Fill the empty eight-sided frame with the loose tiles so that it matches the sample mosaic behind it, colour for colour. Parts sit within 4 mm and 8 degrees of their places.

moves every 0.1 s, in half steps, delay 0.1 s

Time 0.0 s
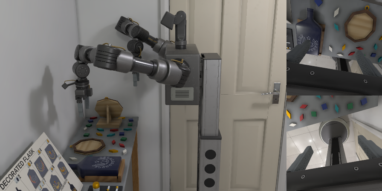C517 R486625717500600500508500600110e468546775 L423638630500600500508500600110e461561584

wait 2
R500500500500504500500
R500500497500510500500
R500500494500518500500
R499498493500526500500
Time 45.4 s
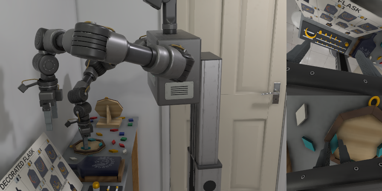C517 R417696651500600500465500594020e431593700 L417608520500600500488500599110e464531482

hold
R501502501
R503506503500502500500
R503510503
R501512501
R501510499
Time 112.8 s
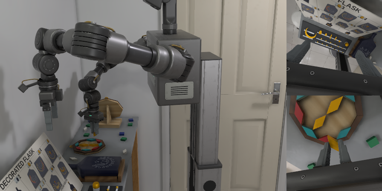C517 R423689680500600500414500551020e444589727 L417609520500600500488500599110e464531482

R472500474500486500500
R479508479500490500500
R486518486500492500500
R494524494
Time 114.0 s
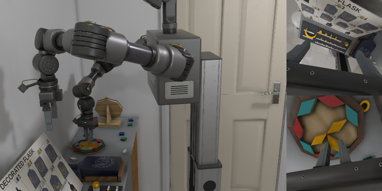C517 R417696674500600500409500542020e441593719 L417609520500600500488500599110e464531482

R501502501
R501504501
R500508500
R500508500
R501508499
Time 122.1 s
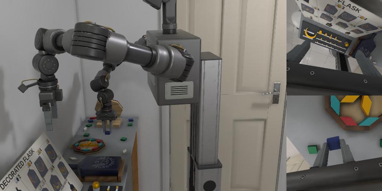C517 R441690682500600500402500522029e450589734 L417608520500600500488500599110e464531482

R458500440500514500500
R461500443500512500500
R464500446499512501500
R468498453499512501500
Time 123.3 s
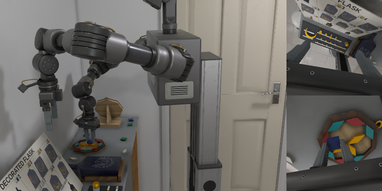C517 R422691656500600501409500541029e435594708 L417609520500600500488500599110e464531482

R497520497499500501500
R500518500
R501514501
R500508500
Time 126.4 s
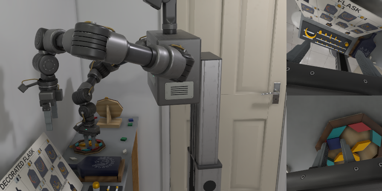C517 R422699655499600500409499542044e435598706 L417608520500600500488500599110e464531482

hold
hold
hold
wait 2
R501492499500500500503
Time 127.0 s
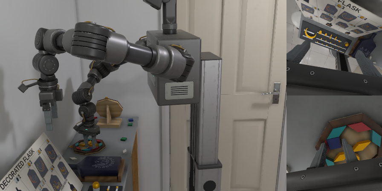C517 R422699655499600500409499542038e435598706 L417608520500600500488500599110e464531482

R503484500
R508468506
R520458517
R539466534500498500500
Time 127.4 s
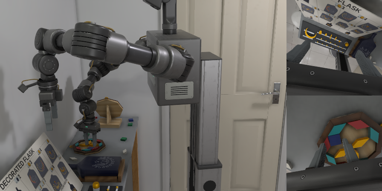C517 R424693656499600500409499542041e435595709 L417609520500600500488500599110e464531482

R560482550500496500500
R576494560500494497500e535490564
R580498565e540492567
R581502563500496500500e547496566
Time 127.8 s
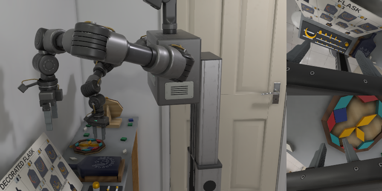C517 R438690668500600500408500539041e442593722 L417608520500600500488500599110e464531482

R581504560500496500500
R576502558500496500500
R570500557500496500500
R563500553500496500500
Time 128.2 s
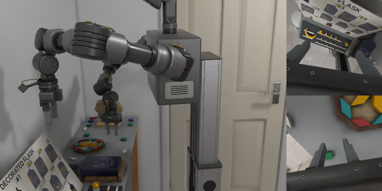C517 R454691681499600500407499536041e454592735 L417609520500600500488500599110e464531482

R556504546499496499500
R546516536
R534528526500498500500
R517536514
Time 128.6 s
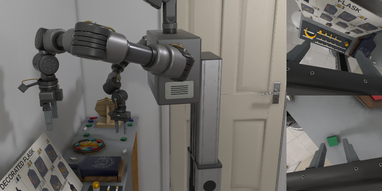C517 R464694689500600500406500535041e464593743 L417608520500600500488500599110e464531482

R507536507
R501532501
R500526500
R501518499
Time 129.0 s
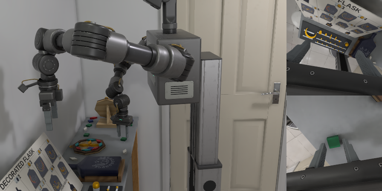C517 R465701690500600500406500534041e465596743 L417609520500600500488500599110e464531482

R501510499
R501504499
hold
R500500500
hold
R500500500500500500483
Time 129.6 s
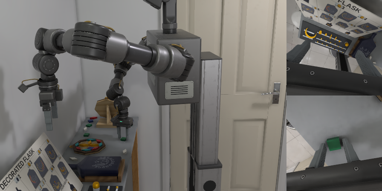C517 R465702689499600500406500534041e466597743 L417608520500600500488500599110e464531482

hold
hold
hold
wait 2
R501492501
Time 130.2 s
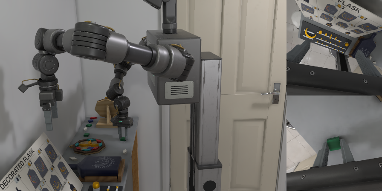C517 R465702689499600500406500534029e466597743 L417608520500600500488500599110e464531482

R501480501
R499464501e489478503
R493454498501496499500e483472503
R473454493501488499500e477472494
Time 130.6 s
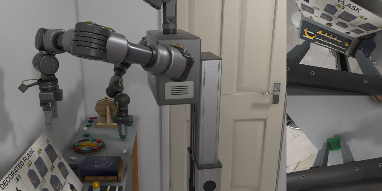C517 R465695690500600500406500533029e464593744 L417609520500600500488500599110e464532482

R452460485500480500500e469476485
R441476482500472500500
R439490484501470499500
R438496485500470500500
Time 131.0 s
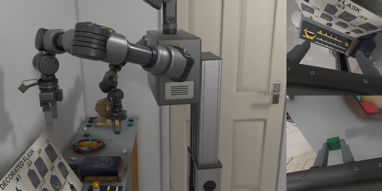C517 R453690686500600500401500516029e457590740 L417609520500600500488500599110e464531482

R441496485500472500500
R445498487501474501500
R445498487501474501500
R448498487500476500500
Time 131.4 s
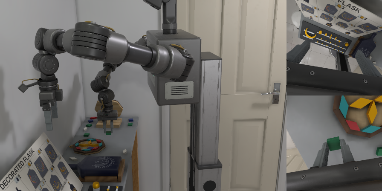C517 R441689683500600500400500496029e452589735 L417608520500600500488500599110e464531482

R452498488500478500500
R456500490500480500500
R458500488500480500500e476492478
R462498490500482500500e479490479
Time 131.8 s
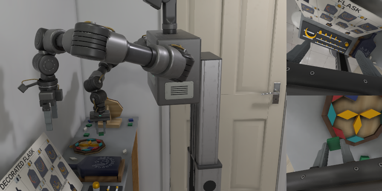C517 R431689681500600500402500480029e447588730 L417609520500600500488500599110e464531482

R463498491499484501500e482492481
R468500493499486501500e486496486
R473504493500486500500e487502484
R479510495501490501500
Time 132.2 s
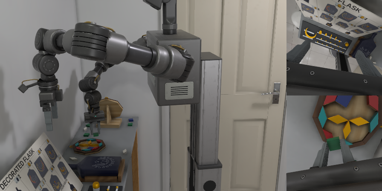C517 R424689679500600500405500469029e444587727 L417608520500600500488500599110e464531482

R487520498501494501500
R496522499500496500500
R500520500
R500518500
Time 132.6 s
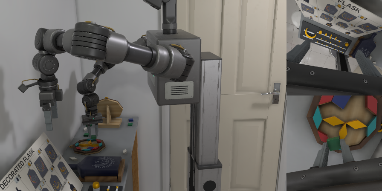C517 R423694679500600500406500466029e443589725 L417609520500600500488500599110e464531482

R501514499
R501510499
R500506500
hold
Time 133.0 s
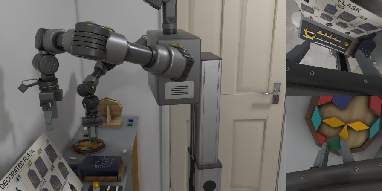C517 R423696679500600500406500466029e443591724 L417608520500600500488500599110e464531482

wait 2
R501502499
R501504499
R500504500
R500504500
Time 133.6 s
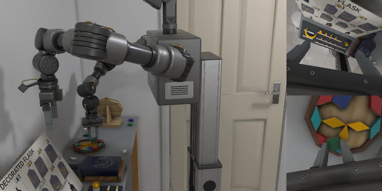C517 R423697678500600500406500466029e443591724 L417608520500600500488500599110e464531482

R500504500
R500506500
R499504501
R499504504
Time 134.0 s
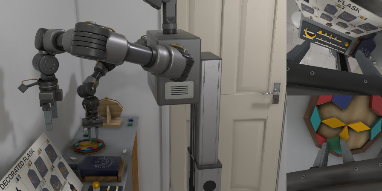C517 R423698678500600500406500466029e443592724 L417608520500600500488500599110e464531482

R500504503
R501506501
hold
hold
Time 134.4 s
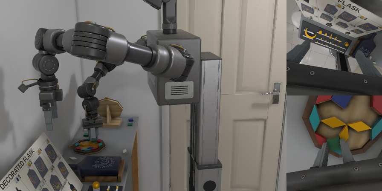C517 R423698679500600500406500466029e443592724 L417608520500600500488500599110e464531482

hold
hold
hold
hold
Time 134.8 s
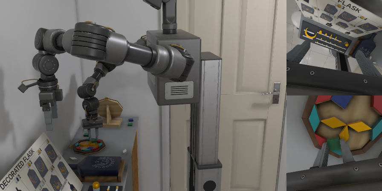C517 R423699679500600500406500466029e443593724 L417609520500600500488500599110e464531482

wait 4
R501500501500500500514
R501498501500500500508
hold
hold
hold
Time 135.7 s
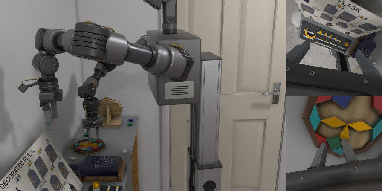C517 R423699679500600500406500466037e444592724 L417608520500600500488500599110e464531482

hold
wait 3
R500490500500500500504
R501480501
R506466506500504500500
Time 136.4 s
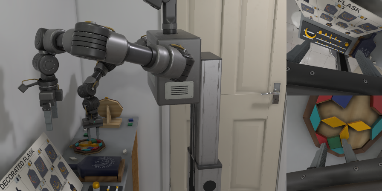C517 R423697679500600500406500466040e444591725 L417608520500600500488500599110e464531482

R511458511500512500500
R524468524500522500500
R536484534500530500500
R543496542500534500500
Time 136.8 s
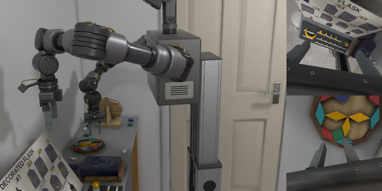C517 R427690684499600500402500480041e448588731 L417609520500600500488500599110e464531482

R545500543500536500500
R545502543500538500500
R545500540500538500500e538490539
R546500539499538499500
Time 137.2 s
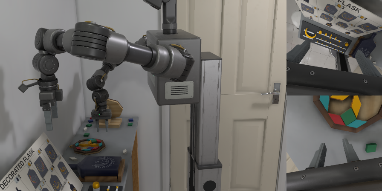C517 R437690693499600500400499507041e456587740 L417608520500600500488500599110e464531482

R546498539499538499500
R545498540500538500500
R543498539500536500500
R548500540500536500500
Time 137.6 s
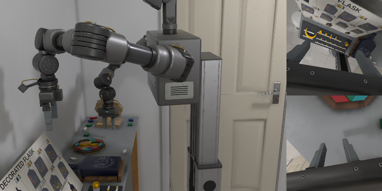C517 R446690701500600500406500534041e466585748 L417608520500600500488500599110e464531482

R546500539500536500500
R548500540500538500500
R546500539500538500500
R548500540500538500500
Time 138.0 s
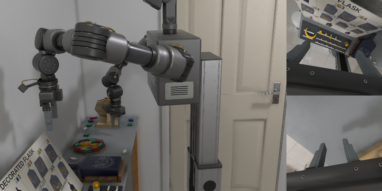C517 R456690709499600500419499559041e476582754 L417608520500600500488500599110e464531482

R543500542500538500500
R542500543499536499500
R543500542499536499500
R543500542500538500500
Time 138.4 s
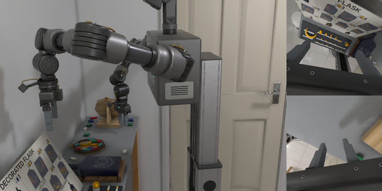C517 R465690718500600500438500578041e487578759 L417608520500600500488500599110e464531482

R542498543500538500500
R540498553500536500500
R540500564500536500500
R534504584500532500500
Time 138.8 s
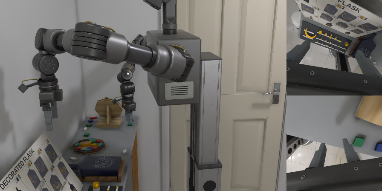C517 R474690729500600500461500592041e497572763 L417609520500600500488500599110e464531482

R526504598500526500500
R517504601500518500500
R510504593500512500500
R505506585500510500500
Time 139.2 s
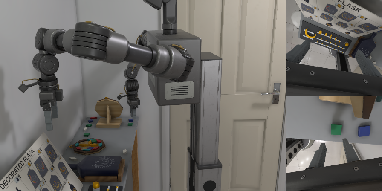C517 R478691750500600500475500597041e504567764 L417608520500600500488500599110e464531482

R499508576501510501500
R492514564
R481522549500504500500
R474528534
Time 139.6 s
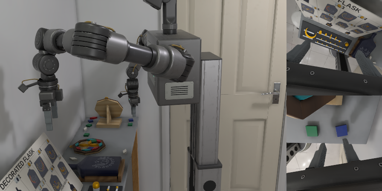C517 R476694763500600500480500598041e503568764 L417608520500600500488500599110e464531482

R474528519
R481528510
R490524504
R497518500
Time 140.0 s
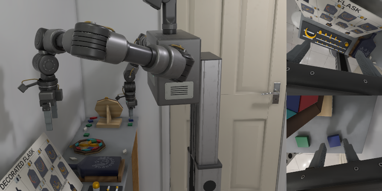C517 R472700766500600500481500598041e498573763 L417609520500600500488500599110e464531482

R500512500
hold
R500502500
hold
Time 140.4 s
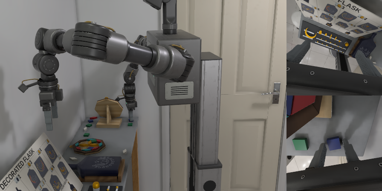C517 R472702766500600500481500598041e497574763 L417608520500600500488500599110e464531482

hold
R501500499500500500483
hold
hold
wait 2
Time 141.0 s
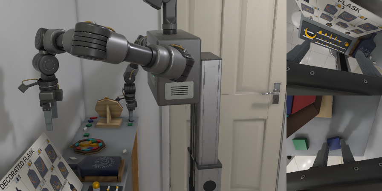C517 R472702766500600500481500598029e497575763 L417608520500600500488500599110e464531482

hold
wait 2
R500490500
R503480497
R513470487
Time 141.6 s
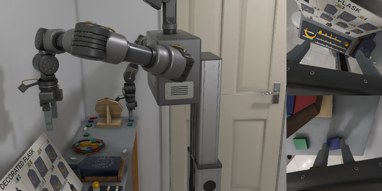C517 R473700766500600500481500598029e498573763 L417608520500600500488500599110e464531482

R524464473500498500500
R530464448500492500500
R526470424500484500500
R513478404500478500500
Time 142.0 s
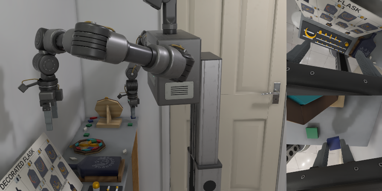C517 R478693756500600501475499597029e504567764 L418608520500600500488500599110e464531482

R498486395500472500500
R491494394499468499500
R489498399499466499500
R486498411500464500500
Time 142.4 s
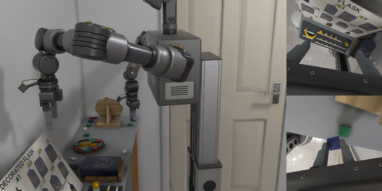C517 R477691734500600500454500589029e500571763 L417609520500600500488500599110e464531482

R481496426500462500500e458526488
R478496443500462500500e456520487
R471498456500462500500
R471498464500462500500
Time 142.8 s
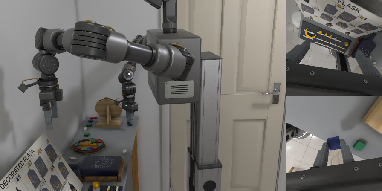C517 R472690721499600501431499573029e491575761 L417609520500600500488500599110e463531482

R472498466499462499500
R472498466500464500500
R472498466500464500500
R472498466500462500500
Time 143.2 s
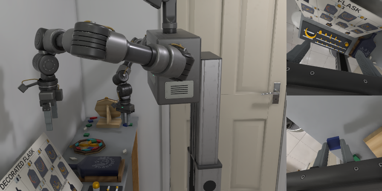C517 R466690714500600500414500551029e484579758 L417608520500600500488500599110e463531482

R471500467500462500500
R471500467500462500500
R474500467500464500500
R472500466500464500500e455512477
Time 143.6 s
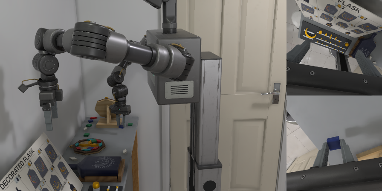C517 R460690707500600500403500526029e477583754 L417608520500600500488500599110e463531482

R469500466500462500500
R469498466501462499500
R471498467500462500500
R472498469500462500500
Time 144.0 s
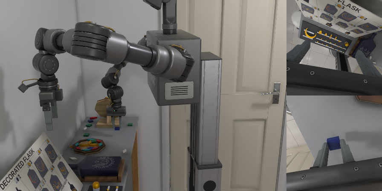C517 R453690700500600500400500499029e468585749 L417608520500600500488500599110e464531482

R472500469500462500500
R474500467500464500500
R472498469501464501500
R471498467501462501500
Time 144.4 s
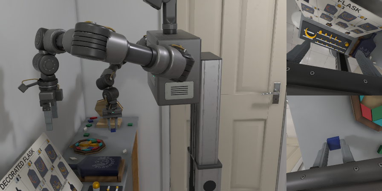C517 R448690693500600500404500471029e461587744 L417608520500600500488500599110e464531482

R474498467500464500500
R475498466500464500500
R475498469500466500500
R475500471500466500500e469498471
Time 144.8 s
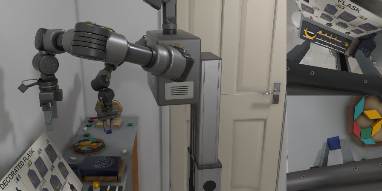C517 R442689686500600500415500447029e454588737 L417608520500600500488500599110e464531482

R476498473500468500500
R478498474500470500500
R481498474500472500500
R480500477500474500500
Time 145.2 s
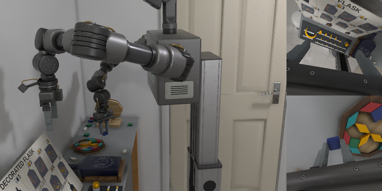C517 R437689681500600500429500429029e448588732 L417609520500600500488500599110e464531482

R479500479500476500500
R482500479500476500500
R483500480500478500500
R485500481500480500500
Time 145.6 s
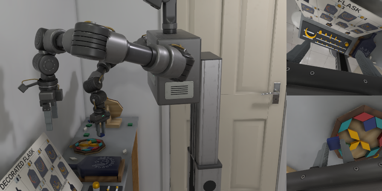C517 R433689676500600500443500418029e445588727 L417608520500600500488500599110e464531482

R486498486500482500500
R487498487500482500500
R487502487499484501500
R489508489499488501500
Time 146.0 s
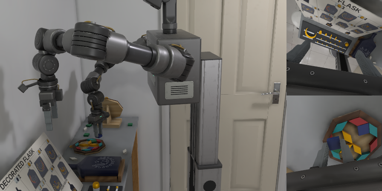C517 R430689673500600500454500411029e442588724 L417608520500600500488500599110e464531482

R492516491500490500500
R496522496
R500522497
R500520500
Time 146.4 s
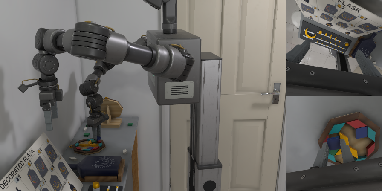C517 R429693672500600500458500409029e442591722 L417609520500600500488500599110e464531482

R501516501
R501512501
R500506500
hold
